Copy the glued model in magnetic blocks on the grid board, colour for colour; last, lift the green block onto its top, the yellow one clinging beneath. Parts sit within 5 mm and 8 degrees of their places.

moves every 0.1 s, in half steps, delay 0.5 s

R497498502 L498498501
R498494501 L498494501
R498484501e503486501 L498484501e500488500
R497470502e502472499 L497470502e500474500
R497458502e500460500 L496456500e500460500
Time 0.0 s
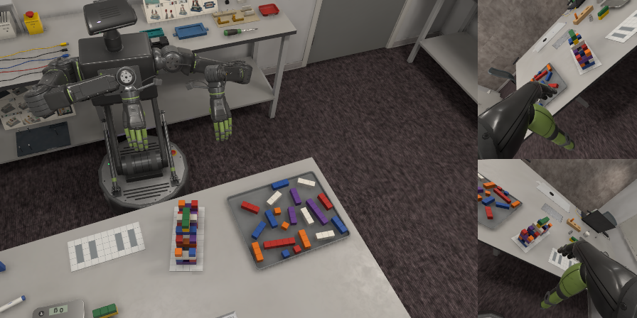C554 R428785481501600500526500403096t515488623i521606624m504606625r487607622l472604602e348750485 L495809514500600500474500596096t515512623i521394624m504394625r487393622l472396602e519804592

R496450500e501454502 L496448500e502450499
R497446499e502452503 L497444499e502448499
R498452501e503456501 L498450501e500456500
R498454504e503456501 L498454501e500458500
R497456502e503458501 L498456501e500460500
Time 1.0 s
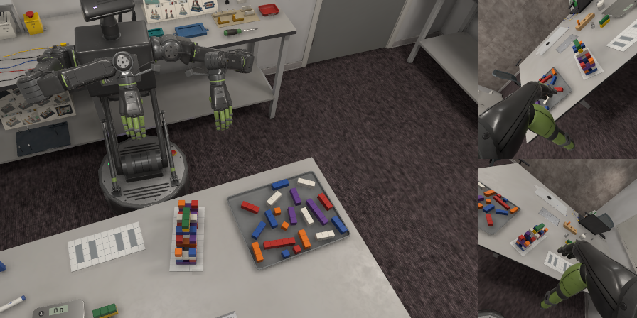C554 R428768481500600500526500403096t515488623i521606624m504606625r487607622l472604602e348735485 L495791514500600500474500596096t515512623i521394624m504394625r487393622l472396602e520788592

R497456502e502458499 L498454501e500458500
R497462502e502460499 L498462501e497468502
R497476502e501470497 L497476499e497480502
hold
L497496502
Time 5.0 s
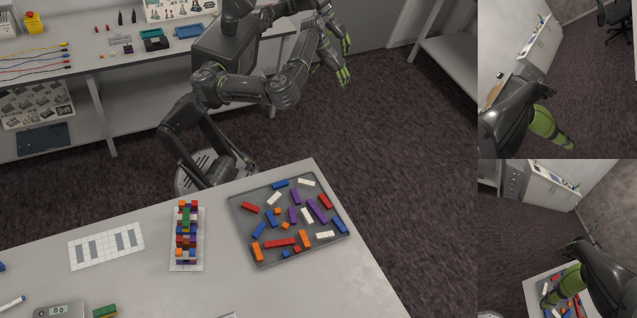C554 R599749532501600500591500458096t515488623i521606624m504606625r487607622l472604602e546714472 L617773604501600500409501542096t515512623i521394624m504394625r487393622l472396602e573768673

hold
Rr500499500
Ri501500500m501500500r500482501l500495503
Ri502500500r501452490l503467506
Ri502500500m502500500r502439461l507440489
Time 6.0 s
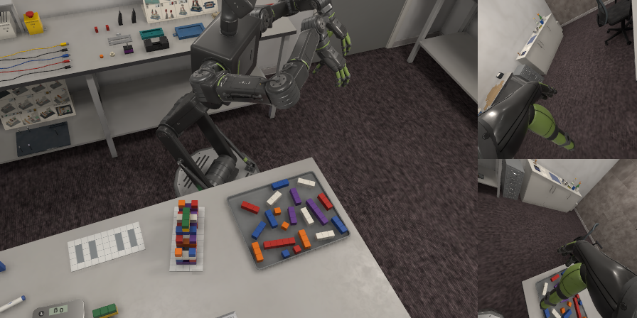C554 R600750532500600500591500458096t515488623i523605624m505606625r488568617l474580609e546715473 L618773605500600500409500541096t515512623i521394624m504394625r487393622l472396602e573768673

R496500500r500500498l500500498
R495504503506500501500
R493510507513498506500 L497498499
R490514514518498510500l501500500e501514490
R485518518523500511500e498510489
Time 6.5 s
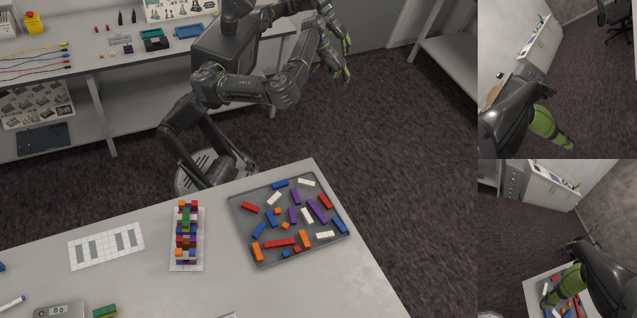C554 R600750532500600500591500458096t515488623i523606624m506606625r490540568l479538561e546715473 L618773605500600500409500541096t515512623i521394624m504394625r487393622l472396602e573768673

R482520525532500513500e498516485
R478522533539500518500e499526479
R474518537547500523500e498530478
R471512541553504526500e497536476
R469504545557508528500e495540473
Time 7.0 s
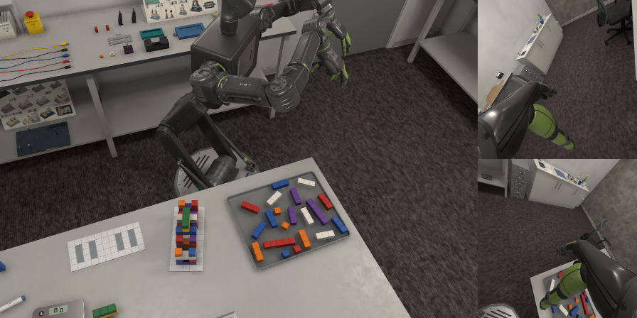C554 R599753535495599510591509459096t515488623i523606624m506606625r490540566l479539560e546717471 L618773605500600500409500542096t515512623i521394624m504394625r487393622l472396602e573769673

R468494548564510531500e494546471
R470482547570514537500e489548467
R475466539575518541500e486554466
R484450531579522545500e481554465
R494438518583528550500e479560466
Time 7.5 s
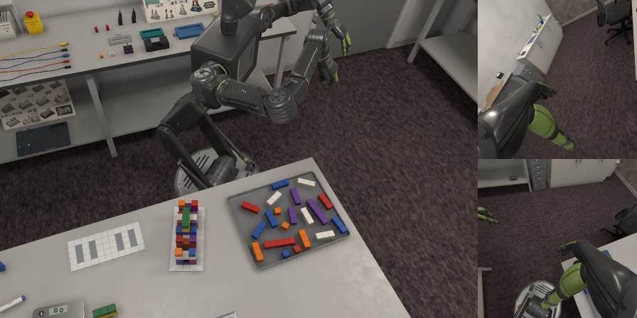C554 R592757546478584549585542468096t515488623i523606624m506606625r490540566l479539560e545723466 L618773605500600500409500542096t515512623i521394624m504394625r487393622l472396602e573769673

R509426499586532555500e475560466
R526420477587536561500e469562465
R548426452588542566500e463568466
R566434424588546570500e461568470
R579454395589546576500e453564470
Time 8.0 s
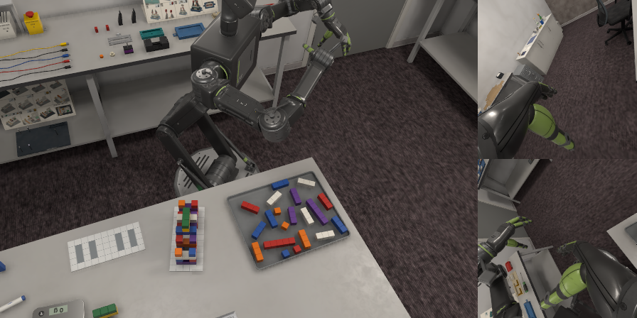C554 R586747559469523592559581499096t515488623i523606624m506606625r490540566l479539560e542736457 L618773605500600500409500542096t515512623i521394624m504394625r487393622l472396602e573769673

R589482370590548581500e450560472
R594516348589552584500e444558474
R589556332587554587500e441556477
R575596325586554590500e436556481
R553634324584554591500
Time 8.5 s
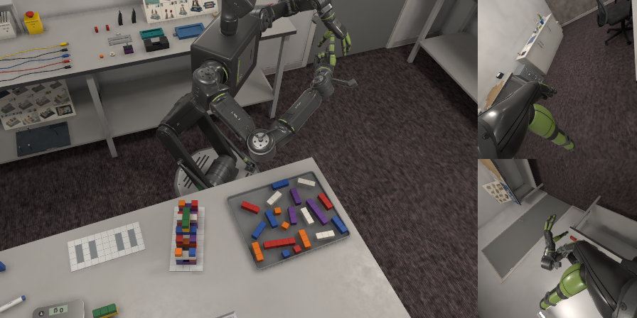C554 R600725547517442579517581556096t515488623i523606624m506606625r490540566l479539560e533752448 L618773605500600500409500542096t515512623i521394624m504394625r487393622l472396602e573769673

R525668332581554593500
R494690346577554594500e434536489
R463704368572554594500e439534493
R441698400566552591500e452532499
R444664436549546580500e482534509
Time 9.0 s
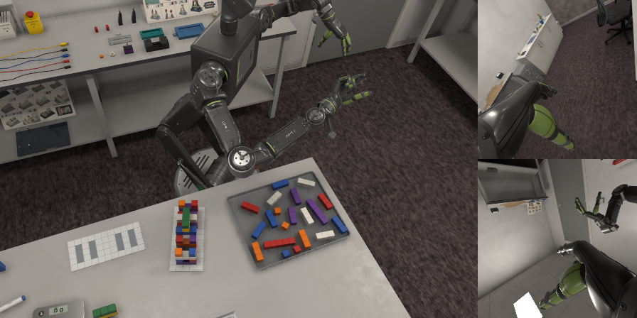C554 R625735506583446509509530595096t515488623i523606624m506606625r490540566l479539560e518767441 L618773605500600500409500541096t515512623i521394624m504394625r487393622l472396602e573769673

R472612473527532563500e520542525
R500576504515516552500e550550540
R509558525512506547500e563552548
R500554538514498545500e559550553
R487548548515492543500e552546555
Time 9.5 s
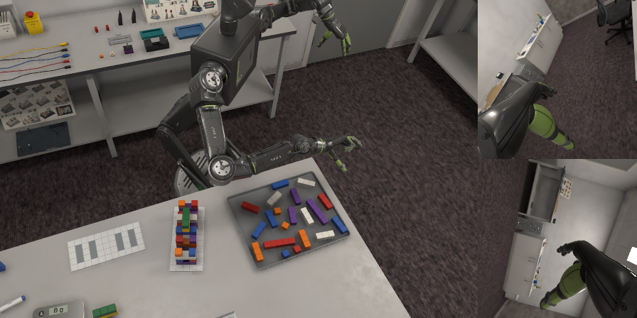C554 R620793464576547455556488582096t515488623i523606624m506606625r490540566l479539560e501776438 L618773604500600500409500542096t515512623i521394624m504394625r487393622l472396602e573769673

R478544556518488541500e546540556
R473542563521484541500e543538558
R470534566523480537500e539532556
R467528565523476533500e533530553
R466520559522474529500e528524549
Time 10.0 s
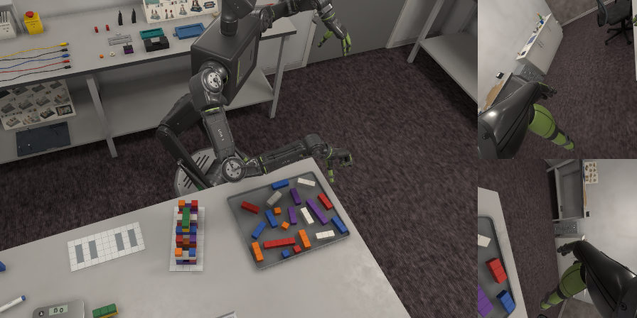C554 R618815468541582460565504576096t515488623i523606624m506606625r490540566l479539560e512789449 L618773605500600500409500541096t515512623i521394624m504394625r487393622l472396602e573769673

R462516545520476525500e519520542
R459516521517478520500e509516530
R457516496514478515500e501512516
R459516476509482511500e494510506
R465512470507486507500e492506498
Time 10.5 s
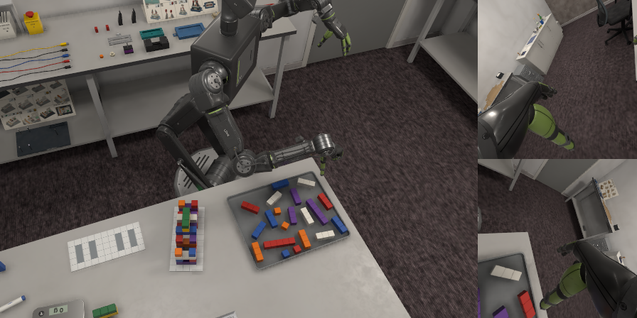C554 R609826487515597483548508588096t515488623i523606624m506606625r490540566l479539560e522799463 L618773605500600500409500542096t515512623i521394624m504394625r487393622l472396602e573769673

R472510473506490506500e491504496
R477506479502494503500e493502497
R485502488501496502500
R493500493
hold
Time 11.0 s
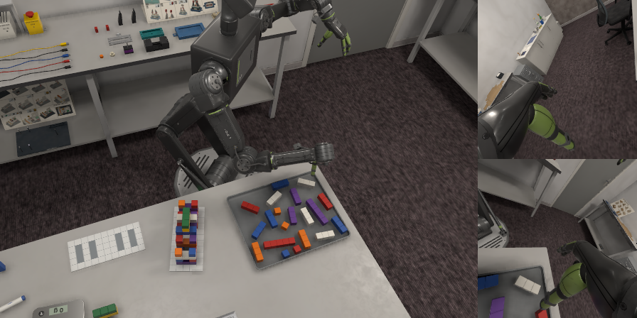C554 R599831489502600498529502596096t515488623i523606624m506606625r490540566l479539560e524803470 L618773605500600500409500542096t515512623i521394624m504394625r487393622l472396602e573769673

hold
hold
hold
hold
R496496500
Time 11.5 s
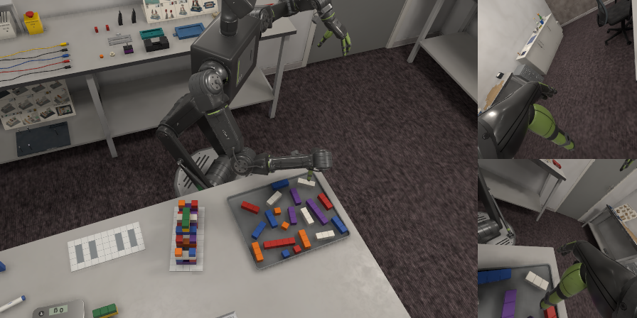C554 R595832485500600500524500597096t515488623i523606624m506606625r490540566l479539560e522804469 L618773605500600500409500541096t515512623i521394624m504394625r487393622l472396602e573769673

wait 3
R497500499t500508501i500489501m500492500
R499504498t500512501i500485501m500488500
R499506498t500514501i500487500m500488500
R497506499t500512500i501489500m500488500
R496508498t500512500i501488500m500488500
R498510497t500513500i500488500m500488500
R499510498t500512500i500489500m500488500
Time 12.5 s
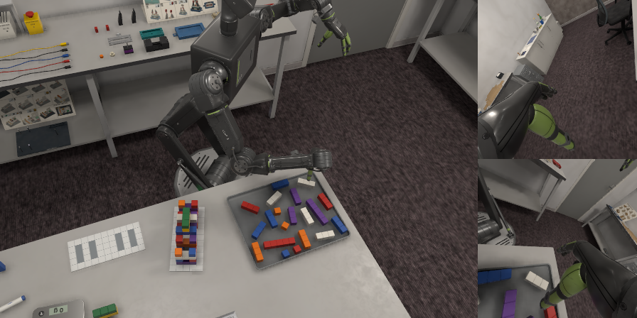C554 R595832485500600500524500597096t515488623i523605625m506606625r490540566l479539560e522804469 L618773605500600500409500542096t515512623i521394624m504394625r487393622l472396602e573769673

R497512499t500510500i500495500m500490500
R497512499t500502500i500497500m500495500
R498514497t500502500m500497500
R498514497t500503499i500496499m500497499
R498516497t500502500i500499500m500499500
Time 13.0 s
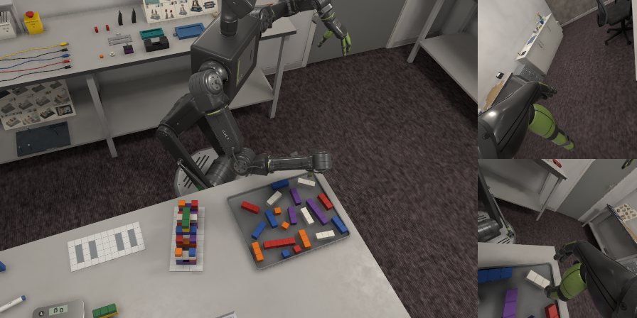C554 R595835484500600500524500597055t515511624i524579625m506583625r490540566l479539560e521804469 L618773605500600500409500541096t515512623i521394624m504394625r487393622l472396602e573769673

R499516498499500498500t500505500i500497500m500497500r500501499l500500499
R499518498t500499500i500501500m500501500r500501500l500501500
R499518498t500499500
R499516498i500502500
R498516497
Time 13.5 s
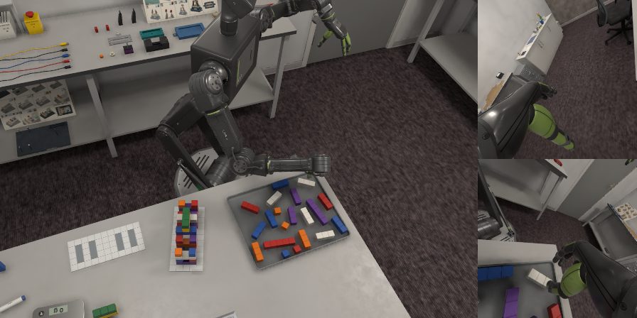C554 R595839484500600500524500597038t515520624i524572625m506573625r490540566l479539560e521805470 L618773605500600500409500541096t515512623i521394624m504394625r487393622l472396602e573769673

R498516497l500499500
R499514498
R497512499
R497512499
R497510499
